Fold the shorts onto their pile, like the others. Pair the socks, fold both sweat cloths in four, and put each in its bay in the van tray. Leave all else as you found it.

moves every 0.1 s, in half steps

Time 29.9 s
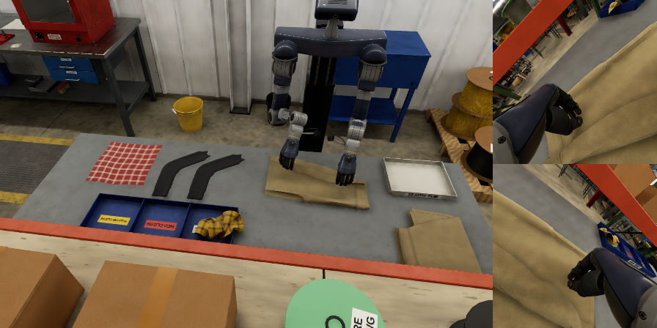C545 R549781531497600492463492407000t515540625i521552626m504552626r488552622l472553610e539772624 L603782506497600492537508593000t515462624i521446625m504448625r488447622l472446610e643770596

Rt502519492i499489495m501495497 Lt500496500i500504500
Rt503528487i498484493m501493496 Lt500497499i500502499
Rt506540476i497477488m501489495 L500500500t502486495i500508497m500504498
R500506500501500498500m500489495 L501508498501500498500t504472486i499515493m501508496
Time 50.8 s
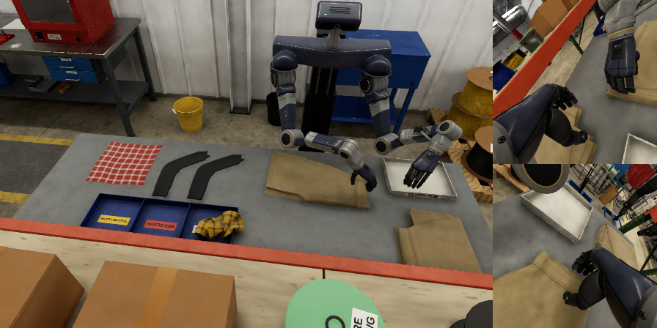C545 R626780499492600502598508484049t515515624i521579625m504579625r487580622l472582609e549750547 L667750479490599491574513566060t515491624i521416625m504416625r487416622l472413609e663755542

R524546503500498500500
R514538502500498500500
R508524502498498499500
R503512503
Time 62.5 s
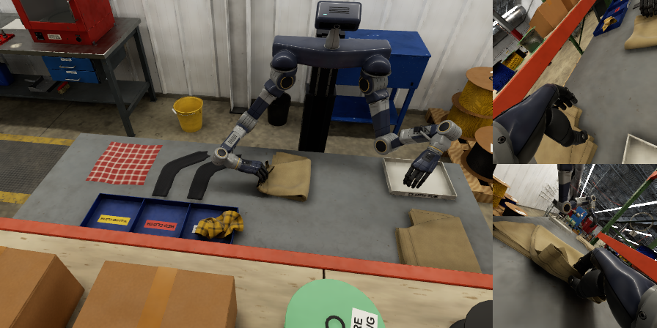C545 R513785518548587493586452486001t519544621i521562627m504559626r487556622l472558609e495757591 L667750479490599491574513566060t515491624i521416625m504416625r487416622l472413609e663755542

R493496504502500515500t496478503i500507498m500511499r501508499l500509500
R493498504502500515500t497486502i500503500m500504501r500502499l501504499
R493498504502500515500t498481500i500510500m500510500r500510500l500512500
R490498505504500516500t500491500i500509500m500508500r500511500l500511500
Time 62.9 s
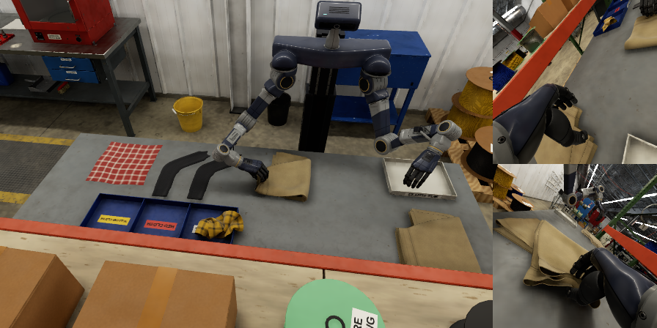C545 R511785518537593494591462485029t514523625i521567625m504567625r487565621l472568609e494756592 L667750479490599491574513566060t515491624i521416625m504416625r487416622l472413609e663755542

R488500507504500516500t501496500m500507500r500509500l500509500
R487502509501500517500r500505500
R486504513501500517500t501502500
R485504514502500513500
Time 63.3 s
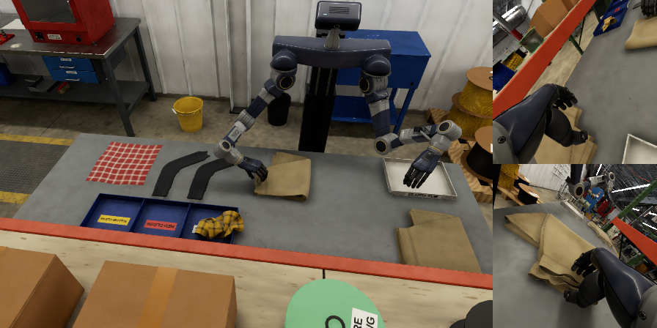C545 R507786520525597496595475484041t515519625i521575625m504574625r487575622l472577609e493756593 L667750479490599491574513566060t515491624i521416625m504416625r487416622l472413609e663755542

R486502513503500511500e490492507
R484502512501500511500
R482502511502500509500
R482502511502500507500
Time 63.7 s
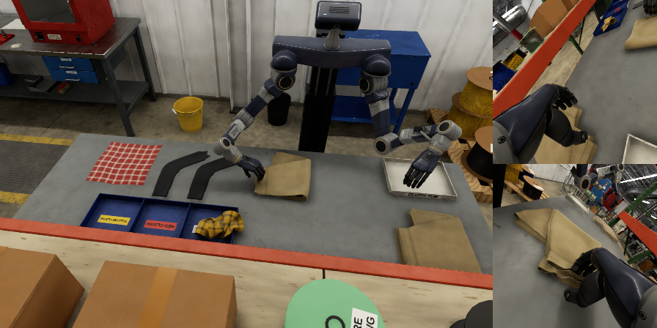C545 R504787522518598497597482484040t515519624i521575625m504574625r487575622l472577609e491754595 L667750479490599491574513566060t515491624i521416625m504416625r487416622l472413609e663755542

R480502513502500507500
R478502512500500506500
R478502512500500506500
R478500512501500504500
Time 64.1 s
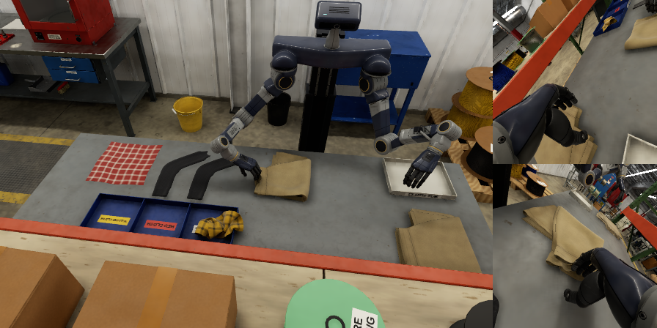C545 R498788525512599498598488484040t515519624i521575625m504574625r487575622l472577609e490754596 L667750479490599491574513566060t515491624i521416625m504416625r487416622l472413609e663755542

R480500513501500504500e488490507
R482500511e485488510
R486500511e485488508
R491500508e488488505
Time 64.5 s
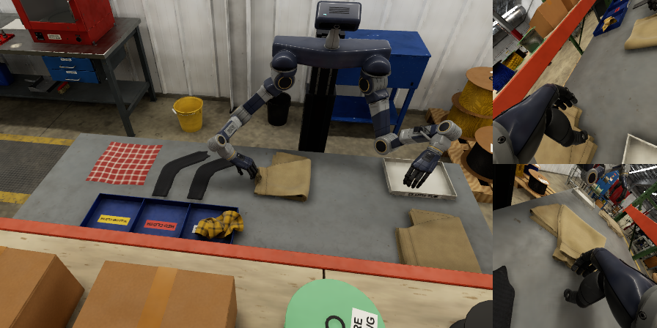C545 R494788527510599499598490484040t515519624i521575625m504574625r487575622l472577609e487751598 L667750479490599491574513566060t515491624i521416625m504416625r487416622l472413609e663755542

hold
R499498502
hold
hold
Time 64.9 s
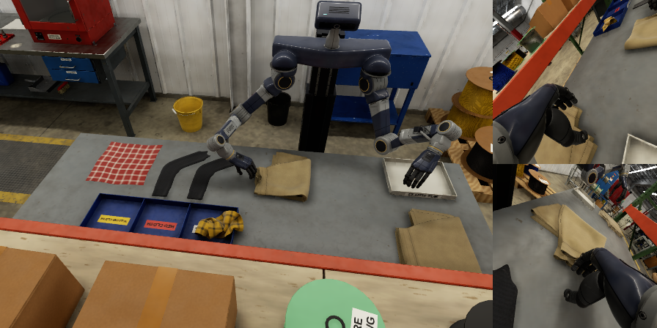C545 R494788527510599499598489483040t515519624i521575625m504574625r487575622l472577609e487751599 L667750479490599491574513566060t515491624i521416625m504416625r487416622l472413609e663755542

R499492502500502500500 L481500507500506500500
R498484501500504500500 L458502515500512500500e497510512
R496476501500506500500 L439504522499516502500e496516522
R496472499498508499500 L429508529499520502500e491520524
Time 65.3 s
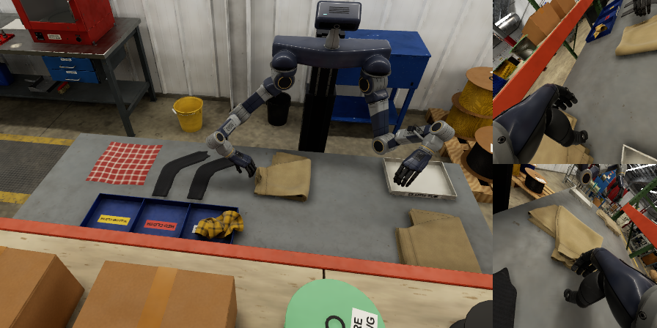C545 R493785527510599498598490481040t515519624i521575625m504574625r487575622l472577609e486750599 L659750481489599492579513560060t515491624i521416625m504416625r487416622l472413609e662757545

R497470497499512498500 L422510532499522502500e496520528
R497470497499514498500 L420510531499524502500e508516531
R499470496500512500500 L422510532499522502500e514512531
R499472496500514500500 L422512532499522502500e515512527
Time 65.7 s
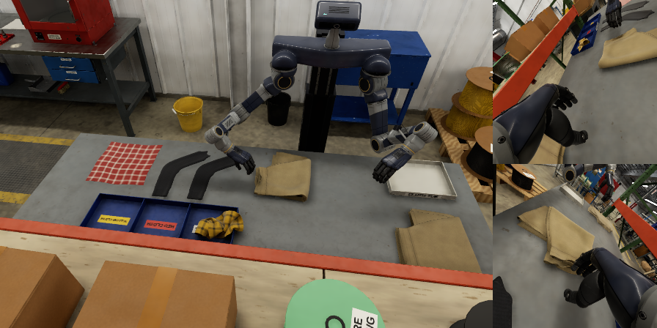C545 R492777526511599497595488471040t515519624i521575625m504574625r487575622l472577609e486749600 L639753489487599494589514543060t515491624i521416625m504416625r487416622l472413609e662761551

R500470494499514498500 L423516530499522502500e514510523
R500470494499516498500 L423518530499522502500e499510518
R500470492498516499500 L424518532499520502500e483512516
R500472492498516499500 L423518534499520502500
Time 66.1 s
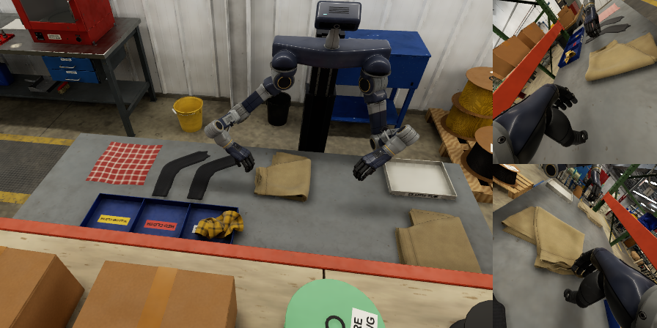C545 R492771524512599494590487459040t515519624i521575625m504574625r487575622l472577609e485749601 L621757496486599496595515528060t515491624i521416625m504416625r487416622l472413609e662763555

R500472492501516498500 L423518534499520502500
R503472490501518498500 L422520533499522502500
R504470485498522499500 L419518535499522502500
R504470478498524499500 L417516541500522500500
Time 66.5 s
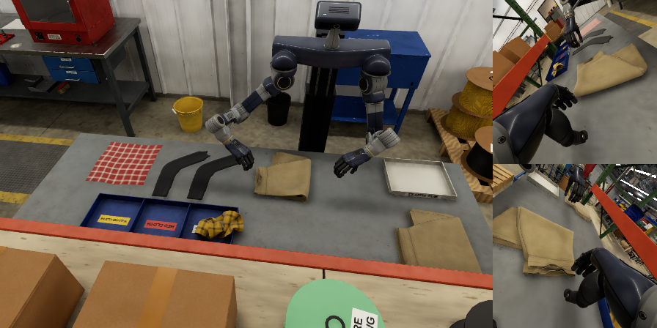C545 R492765520512599492583486446040t515519624i521575625m504574625r487575622l472577609e485749601 L602762503485599498598515511060t515491624i521416625m504416625r487416622l472413609e657765557

R508468473499526498500 L414516544500522500500
R511466470497528497500 L413518548499522502500
R512468466496528499500 L418520547499522502500
R512470466498528499500e495494490 L423522542499522502500
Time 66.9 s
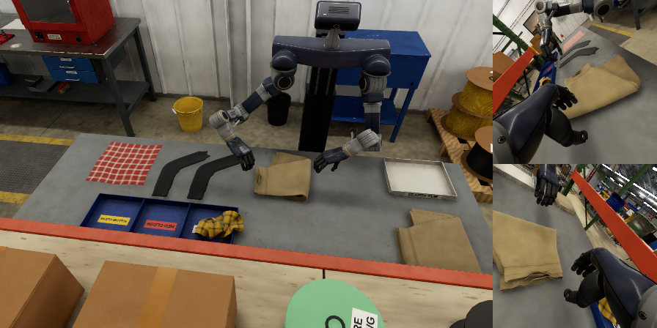C545 R494758513511599488569484430040t515519624i521575625m504574625r487575622l472577609e486750599 L583766513485599501599515494060t515491624i521416625m504416625r487416622l472413609e652766557

R513472468498526499500 L431526536499518502500
R514474473498522499500 L441532533500514500500
R512476479498518499500 L453538524500512500500
R510478486498516499500 L466546515499508502500
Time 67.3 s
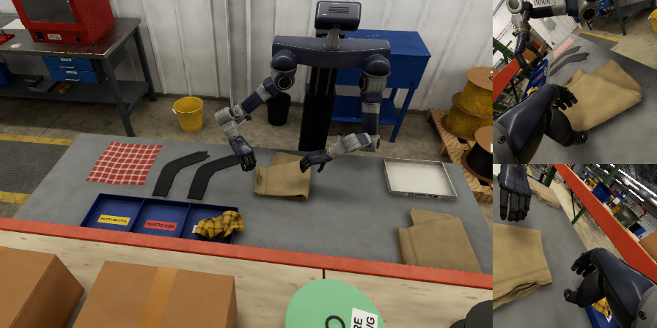C545 R496753507510599486557483419040t515519624i521575625m504574625r487575622l472577609e485748597 L570774519485599502597515483060t515491624i521416625m504416625r487416622l472413609e648766557

R510482493500512500500 L478556510499504502500
R508486494500508500500 L488560507499502502500
R505490497 L492552506
R504494499500502500500 L497538503
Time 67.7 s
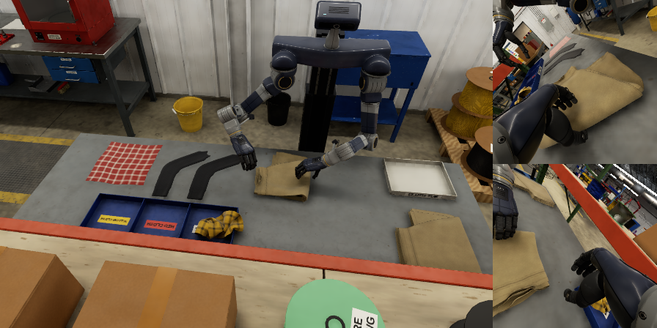C545 R497750505509599486552483416040t515519624i521575625m504574625r487575622l472577609e484748595 L567786520485599503597516482060t515491624i521416625m504416625r487416622l472413609e648768563

R504496501500502500500 L501520502
L501504502500500500500
hold
hold
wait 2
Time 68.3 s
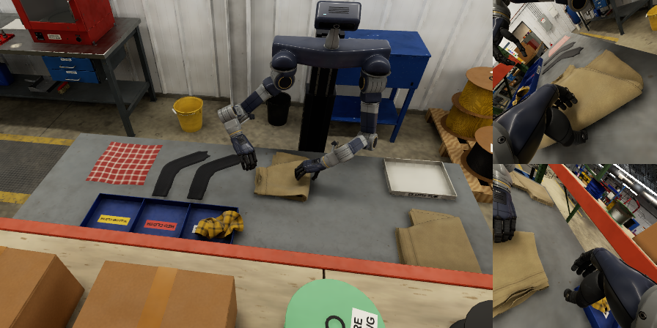C545 R497750505509599485552483416040t515519624i521575625m504574625r487575622l472577609e484748595 L567788521485599503597515482060t515491624i521416625m504416625r487416622l472413609e648769564

L506498502
hold
R503498503 L504500501
hold
hold
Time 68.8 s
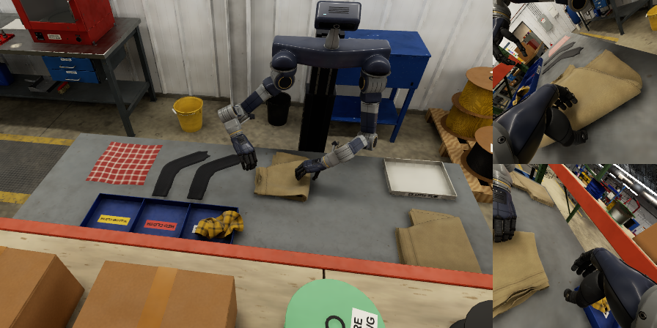C545 R497750506509599486552483416040t515519624i521575625m504574625r487575622l472577609e484748595 L567788520485599503597516482060t515491624i521416625m504416625r487416622l472413609e648769564

hold
L502504501
L502512501
L501516502
L501514502
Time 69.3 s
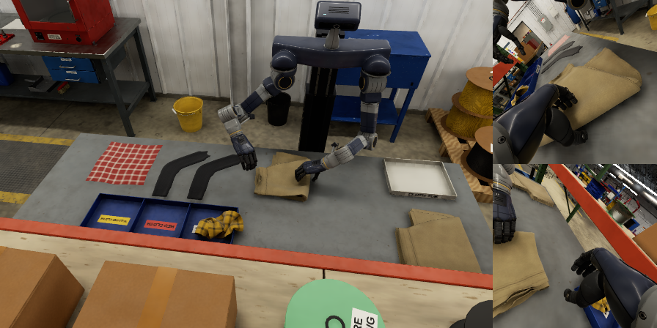C545 R497750506509599486552483416040t515519624i521575625m504574625r487575622l472577609e484748595 L567790520485599503597516482060t515491624i521416625m504416625r487416622l472413609e648769565

L501512502
L501510502
L501508502
Lt501496500i500504500m500503500r500503500l500503500
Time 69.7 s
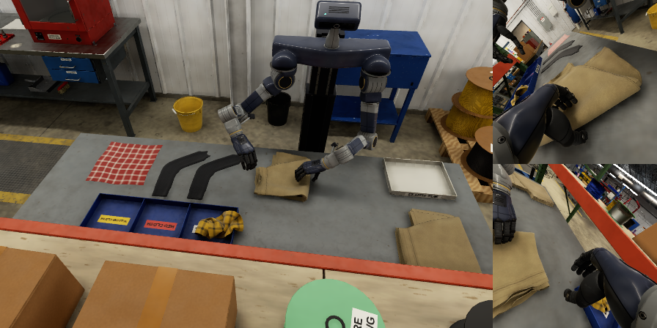C545 R497750506509599485552483416040t515519624i521575625m504574625r487575622l472577609e484748595 L567790520485599502597515482060t515491624i521416625m504416625r487416622l472413609e648769565

L499506502t501493500i500503500m500502500r500506500l500506500
L497504503t501484499i499508500m500504500
L494504505t502471496i499513499m500507499r500504500l500504500
L493504504t502466491i499518497m500510498r500504500l500503500
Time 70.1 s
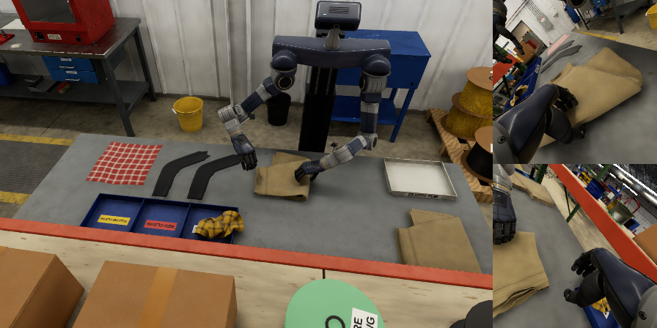C545 R497750506509599486552483416040t515519624i521575625m504574625r487575622l472577609e484748595 L566791521485599503597515482040t516476623i521423625m504420625r487421622l472420609e647769565

L495502503t504464486i500523495m500515497r500507500l500506500
L495502503i500521495m500514498r500509500l500509500
L495504503t502486494m500511498r500509500l500509500
L498504501t501489496i499516496m500508499r500508500l500508500
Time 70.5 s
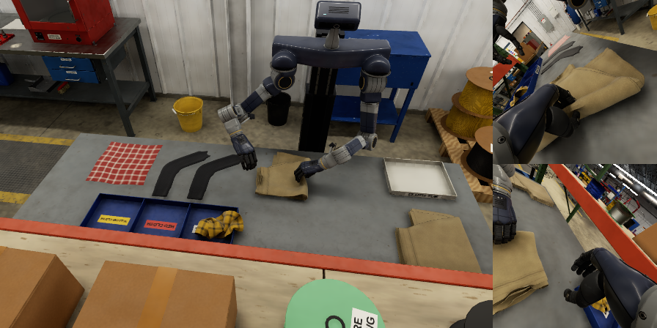C545 R497750506509599485552483416040t515519624i521575625m504574625r487575622l472577609e484748595 L565791521484599503597516482005t517453617i521434624m504433623r487430622l472429609e647769564

L497504503t501490497m500508499r500506500l501506500
L495506503t501486494i499517495m501508498r500505500l501505500
L493506502t502481491i500520494m501509498r500505500l500504500
L493506504t502480490i500521493m501510497
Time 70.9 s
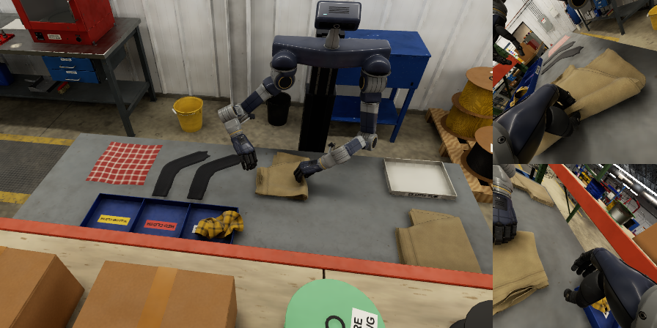C545 R498750506509599485552483416040t515519624i521575625m504574625r487575622l472577609e484748595 L563790521484599503597516482003t517454618i520436625m504436624r487436622l473436609e647769563

L494506505t502478489i500521492m500510497r500504499l500502500
L494506505t502477487i499522491m500511496r500504499l500503500
L493506504i499523491
L493506502t502476487r500504499
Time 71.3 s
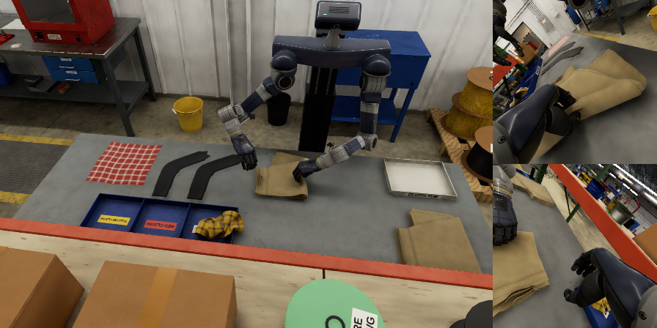C545 R498750506509599485552483416040t515519624i521575625m504574625r487575622l472577609e484748595 L562790521484599503597516482002t518454619i522436625m504437624r487439622l472439609e646768563

L497504503m500511496
Ll500501500
Li497524490m501512495r501503500
Lt501476486l500501500
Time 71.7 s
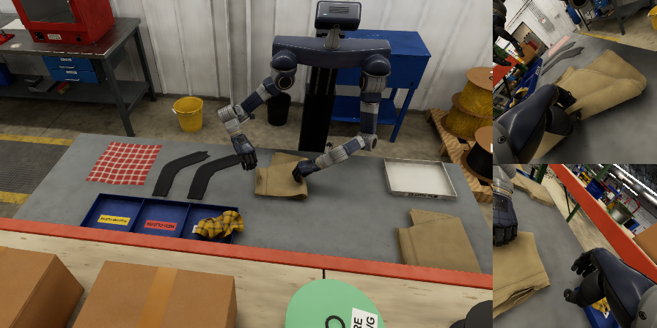C545 R497750506509599485552483416040t515519624i521575625m504574625r487575622l472577609e484748595 L561790521484599503597516482002t519454619i522436625m504437625r487440622l472440609e646768562

hold
hold
hold
L501494502500500500500
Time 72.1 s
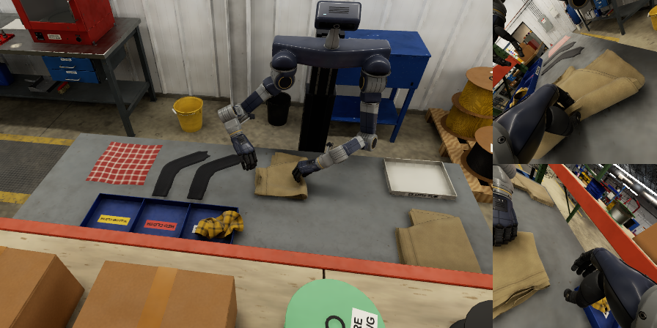C545 R497750506509599485552483416040t515519624i521575625m504574625r487575622l472577609e484748595 L561790521484599503597516482002t518454619i518436625m504438625r488440622l472441609e646768562

L501480502501502502500
L502464499501502504500
L503452497500500506500r500502499
L502448499502498509500
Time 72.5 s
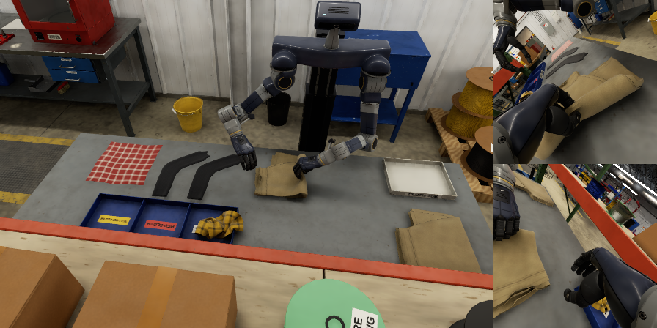C545 R497750506509599486552483416040t515519624i521575625m504574625r487575622l472577609e484748595 L561782521480598504596520481001t518453619i518436625m504438625r488441622l472441609e646768560

L500446500501500511500t503476486i502525491
L499446498503500511500
L495446494503498511500r500502499l500501500
L495448494502498513500t502474486i502525490m500512496r500503500
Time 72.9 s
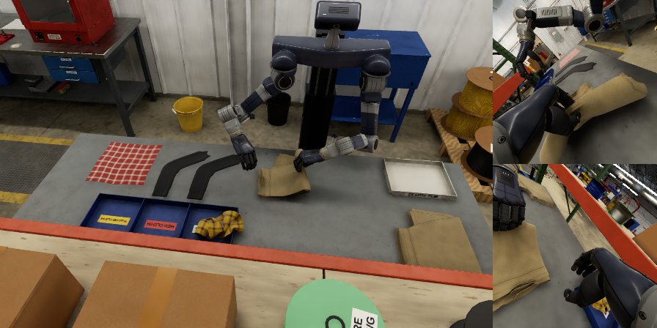C545 R497750506509599485552483416040t515519624i521575625m504574625r487575622l472577609e484748595 L560771520473596505595527482001t518454619i518437626m505438625r488441622l472441609e646766557

L497450495502500513500t502474485
L499450496500500513500t502474485i500526489l501502500
L502450494500500513500t501473484m501513494r500504499
L504448493503498511500
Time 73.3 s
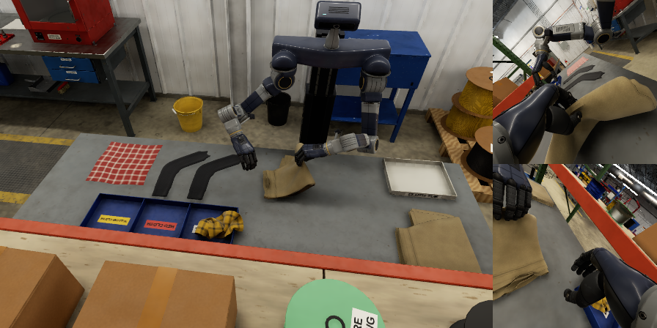C545 R497750506509599485552483416040t515519624i521575625m504574625r487575622l472577609e484748595 L559759518463593507591538483001t520453620i523436626m504439626r487443622l473443609e645765553

L503448490503498511500l500501500
L502450486503500511500i497527489m500513494
L501454484501500511500
L501458484501500511500
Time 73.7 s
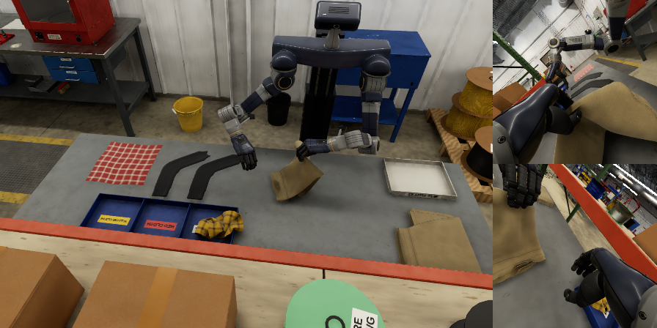C545 R497750505509599486552483416040t515519624i521575625m504574625r487575622l472577609e484748595 L558748515455589508588545484000t519453620i515437626m504440625r487445622l472444609e645762548

L501464488502500509500
L503472490500498506500t502472483r500501500
L504480493501498504500
Ll500501500
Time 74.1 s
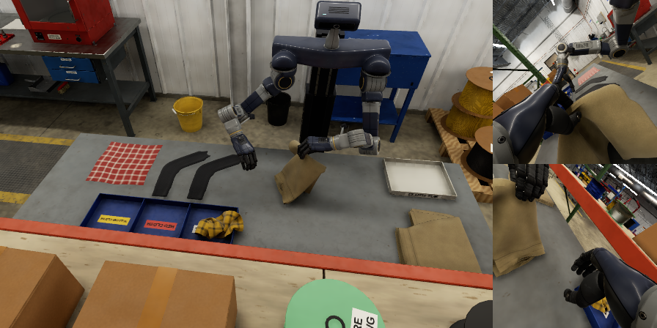C545 R497750506509599486552483416040t515519624i521575625m504574625r487575622l472577609e484748595 L558743513452587508586549485000t519453620i515437626m504440625r487446622l472444609e644760545

L502496501499500502500
Lm501512494
Li504527489
L503498503
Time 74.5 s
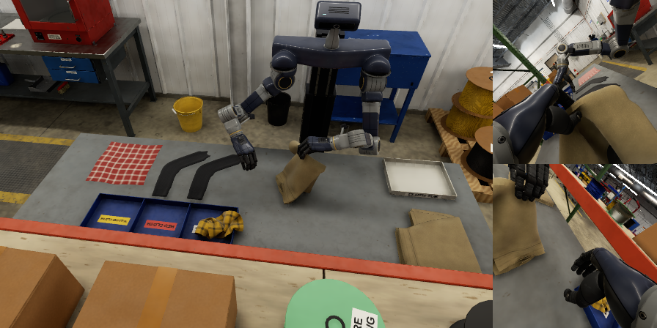C545 R497750506509599486552483416040t515519624i521575625m504574625r487575622l472577609e484748595 L558743512451587508586549485000t521453620i521437626m504440625r487446622l472445609e644760545

hold
Lm500513494
L502494492r500501500
L504490478501500502500
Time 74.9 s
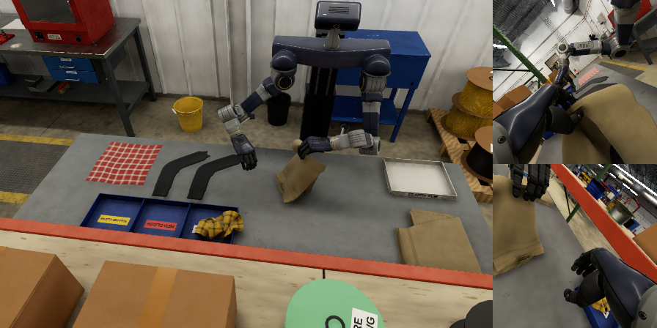C545 R497750506509599485552483416040t515519624i521575625m504574625r487575622l472577609e484748595 L558743512451587508586549485000t524454620i525437626m503441625r487446622l472445609e644760545

L506486464501500504500t497471483
L506482450501500504500
L508482444501500504500l500501500
L510486445i495528488r500501500
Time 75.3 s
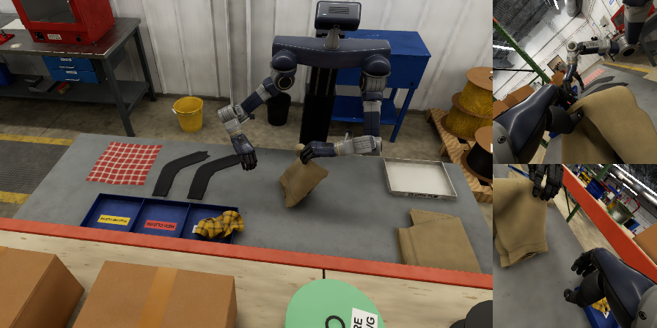C545 R497750505509599486552483416040t515519624i521575625m504574625r487575622l472577609e484748595 L559739500449585509584552486000t524453620i525437627m503441625r487447622l472445609e644756539

L512490445499500502500
L512492443
L512494443
L514494446i502529488e503468468
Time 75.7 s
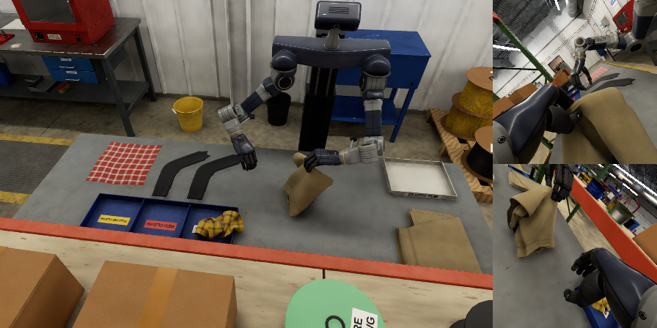C545 R497750506509599485552483416040t515519624i521575625m504574625r487575622l472577609e484748595 L561738487448585509584553486000t521453620i518436626m503442625r487448622l472446609e643749532

L516494444e505466470
L519494443500496500500
L517496449
L515498456
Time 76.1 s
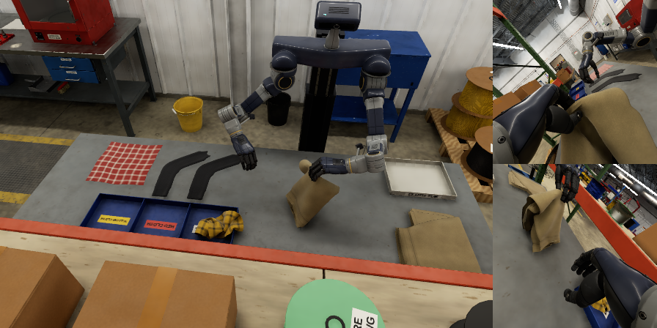C545 R497750505509599485552483416040t515519624i521575625m504574625r487575622l472577609e484748596 L565738474448585509584553487000t522453620i519436627m503442625r487448622l472446609e643742525

L513498464
L512496474
L508496488498498501500
L505498497
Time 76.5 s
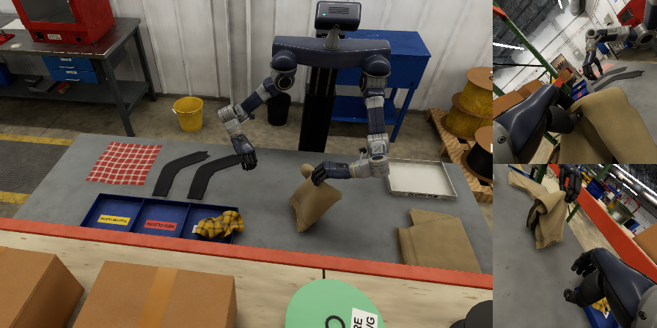C545 R497750505509599486552483416040t515519624i521575625m504574625r487575622l472577609e484748596 L566738469448585508584553487000t522453620i519436627m503442625r487448622l472446609e642738523

L504498501
L501496502500500500500
hold
L503498503 B503503500
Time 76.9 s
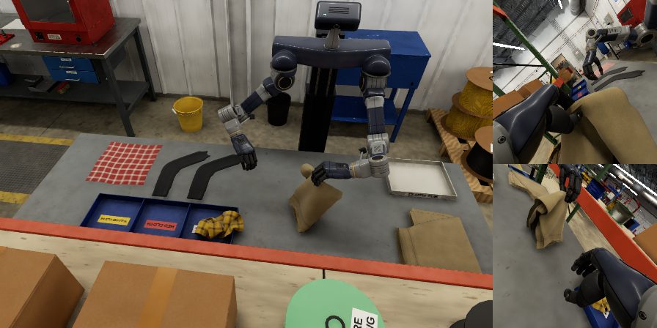C545 R497750505509599485552483416040t515519624i521575625m504574625r487575622l472577609e484748596 L566738469448585508584553487000t522453620i519436627m503442625r487448622l472446609e642738523

B510511500
B519522500
B528532500
B534539500
